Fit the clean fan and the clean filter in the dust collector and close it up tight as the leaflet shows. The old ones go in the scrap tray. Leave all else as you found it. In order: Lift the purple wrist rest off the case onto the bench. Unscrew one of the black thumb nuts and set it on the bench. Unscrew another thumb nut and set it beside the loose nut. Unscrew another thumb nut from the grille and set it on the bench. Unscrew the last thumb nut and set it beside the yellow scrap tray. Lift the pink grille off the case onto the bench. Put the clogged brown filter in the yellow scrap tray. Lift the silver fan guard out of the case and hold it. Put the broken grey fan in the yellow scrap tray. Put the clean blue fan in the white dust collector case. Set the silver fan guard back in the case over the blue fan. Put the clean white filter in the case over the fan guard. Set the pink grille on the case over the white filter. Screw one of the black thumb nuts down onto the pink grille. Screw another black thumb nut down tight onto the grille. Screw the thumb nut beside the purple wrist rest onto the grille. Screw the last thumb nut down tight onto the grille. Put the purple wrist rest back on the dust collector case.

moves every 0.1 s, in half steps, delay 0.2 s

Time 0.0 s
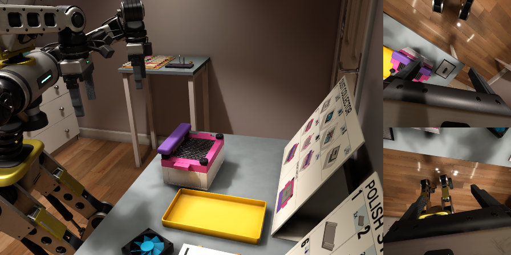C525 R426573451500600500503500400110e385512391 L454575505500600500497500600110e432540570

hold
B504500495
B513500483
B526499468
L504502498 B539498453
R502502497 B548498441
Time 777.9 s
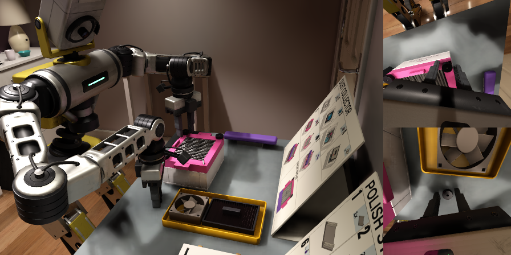C525 R468635429500600500499500400036e428582369 L488615488500600500570500571037e503577556

L500500500500440500500
L500500500500438500500
L499500502500438500500
L499500502500440500500
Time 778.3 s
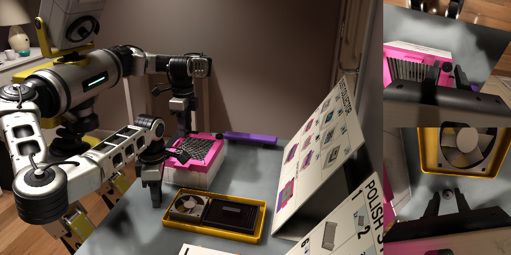C525 R468635429500600500499500400036e428582369 L488615488500600500531500595037e503578556

L500500500500440500500
L499500497500438500500
L499500497500438500500
L500500500500438500500
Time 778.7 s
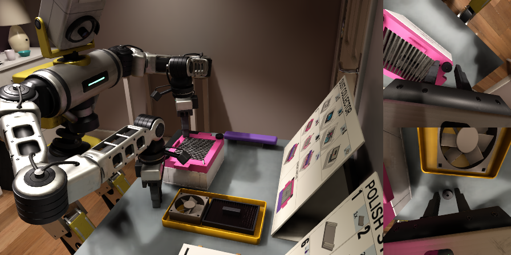C525 R468635429500600500499500400036e428582369 L488615488500600500485500599037e503578556

L502500501500438500500
L502500501500438500500
L499500502500440500500
L499500502500440500500
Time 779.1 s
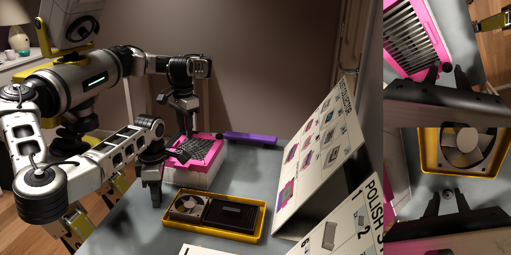C525 R468635429500600500499500400036e428582369 L488615488500600500442500581037e503579556

L500500500500438500500
L500500500501438498500
L500500500501440498500
L500500500500440500500
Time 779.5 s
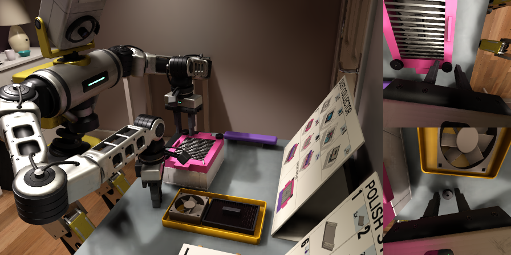C525 R468635429500600500499500400036e428582369 L488615488500600500411500546037e503579556

L500500500500438500500
L500500500500438500500
L500500500500438500500
L500500500500446500500
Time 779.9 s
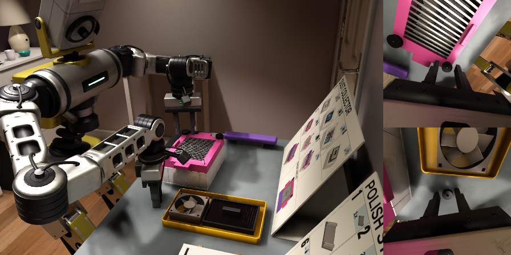C525 R468635429500600500499500400036e428582369 L488615488500600501400500502037e503580555

L500500500500470500500
hold
hold
hold
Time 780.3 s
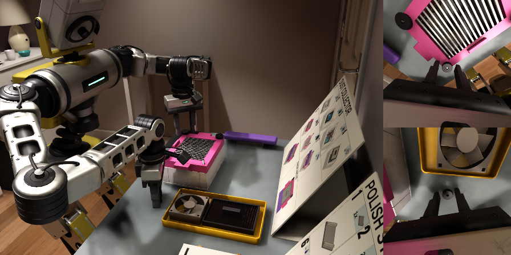C525 R468635429500600500499500400036e428582369 L488615488500600501404500471037e503580555

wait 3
L500500500500500500496
hold
L500500500500500500496
hold
L500500500500500500496
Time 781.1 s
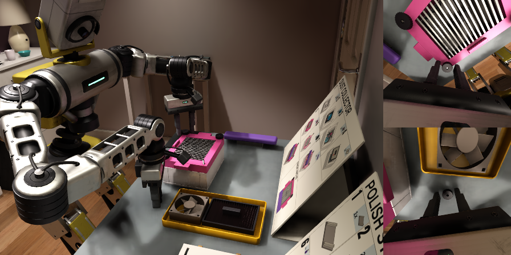C525 R468635429500600500499500400036e428582369 L488615488500600501404500471033e503580555

hold
L500500500500500500496
hold
L500500500500500500496
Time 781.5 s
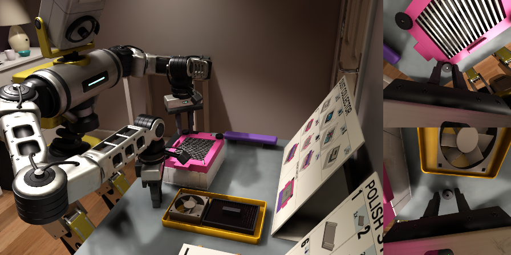C525 R468635429500600500499500400036e428582369 L488615488500600501404500471025e503580555

hold
L500500500500500500496
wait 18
L500500500500510500500
L500500500500540500500
L500500500500566500500
L500500500500578500500
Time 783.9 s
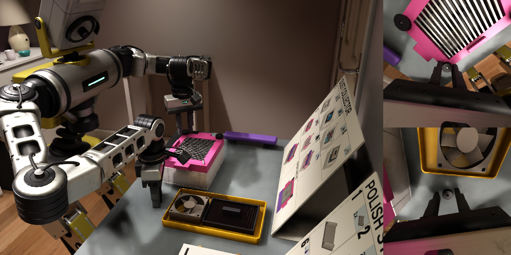C525 R468635429500600500499500400036e428582369 L488615488500600501402500478023e503580555

L500500500500580500500
L500500500500578500500
L501500498500578500500
L501500498500580500500
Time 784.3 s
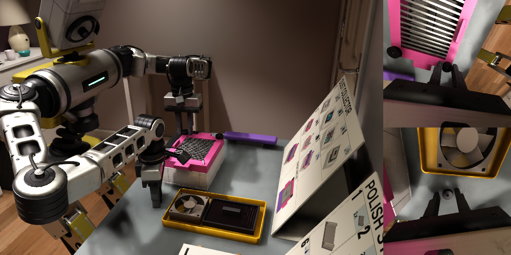C525 R468635429500600500499500400036e428582369 L488615488500600501406500535023e503580555

L500500500500580500500
L500500500499578502500
L500500500499578502500
L500500500500580500500
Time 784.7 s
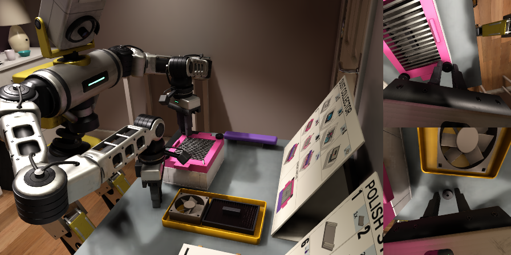C525 R468635429500600500499500400036e428582369 L488615488501600500442500582023e503579556

L500500500500580500500
L500500500500580500500
L500500500500580500500
L500500500500578500500
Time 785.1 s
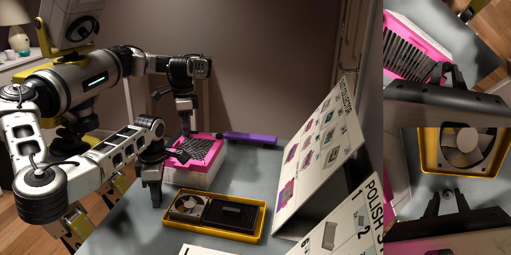C525 R468635429500600500499500400036e428582369 L488615488500600500498500600023e503579556

L500500500500578500500
L500500500500580500500
L500500500500580500500
L500500500500578500500
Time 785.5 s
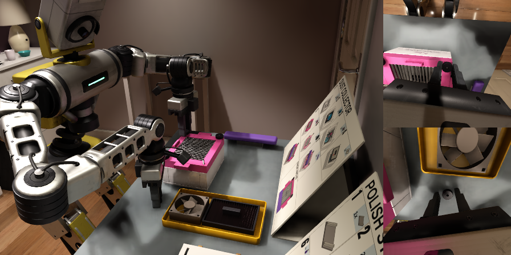C525 R468635429500600500499500400036e428582369 L488615488500600500555500584023e503578556

L500500500500578500500
L500500500500570500500
L500500500500540500500
hold
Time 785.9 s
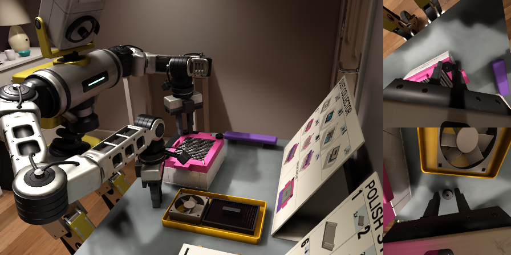C525 R468635429500600500499500400036e428582369 L488615488500600500589500545023e503578556

L500500500500502500500
hold
hold
L500500500500500500515
L500500500500500500513
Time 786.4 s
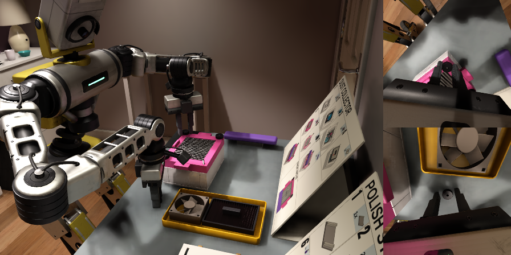C525 R468635429500600500499500400036e428582369 L488615488500600500596500528023e503578556

hold
hold
hold
hold
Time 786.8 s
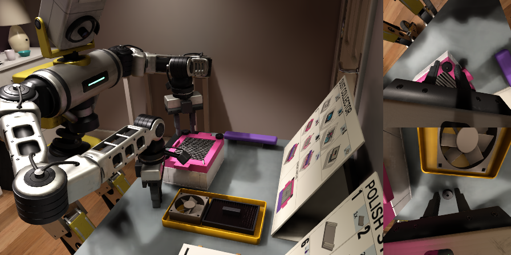C525 R468635429500600500499500400036e428582369 L488615488500600500596500528036e503578556

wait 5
L500500500500492500500
L500500500500470500500
L500500500500448500500
L500500500500440500500
L500500500500438500500
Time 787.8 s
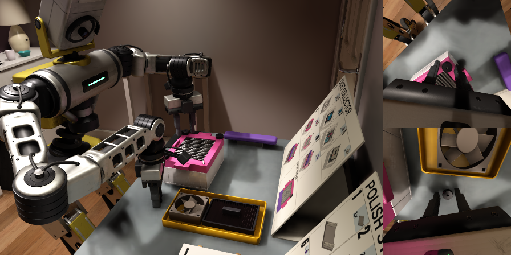C525 R468635429500600500499500400036e428582369 L488615488500600500593500538036e503578556

L500500500500438500500
L500500500500438500500
L500500500500440500500
L500500500500440500500
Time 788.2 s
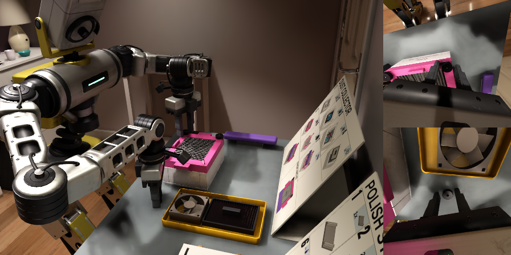C525 R468635429500600500499500400036e428582369 L488615488500600500570500571036e503579556

L500500500500438500500
L500500500500438500500
L499500502500438500500
L499500502500438500500
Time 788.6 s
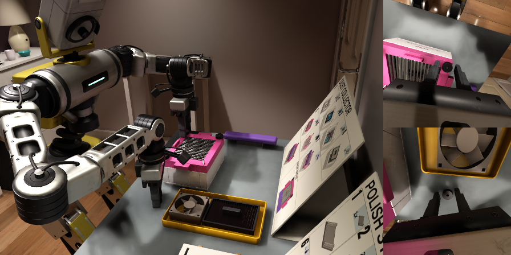C525 R468635429500600500499500400036e428582369 L488615488500600500525500597036e503579556

L500500500500440500500
L501500498500440500500
L500500500500438500500
L500500500500438500500
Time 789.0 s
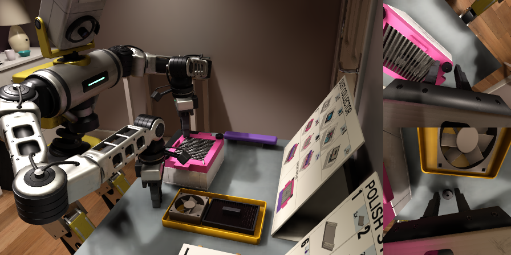C525 R468635429500600500499500400036e428582369 L487615488500600500479500598036e503580556

L502500501500438500500
L502500501500438500500
L500500500501440498500
L498500499501440498500
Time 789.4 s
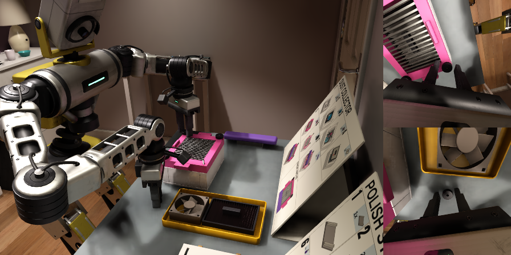C525 R468635429500600500499500400036e428582369 L488615488500600500437500578036e503580556

L498500499500438500500
L500500500500438500500
L502500501500440500500
L500500500500440500500
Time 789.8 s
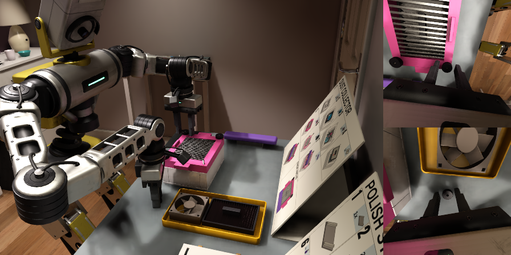C525 R468635429500600500499500400036e428582369 L488615488501600501412500547036e503581555

L500500500500438500500
L500500500500438500500
L500500500500446500500
L498500499500470500500
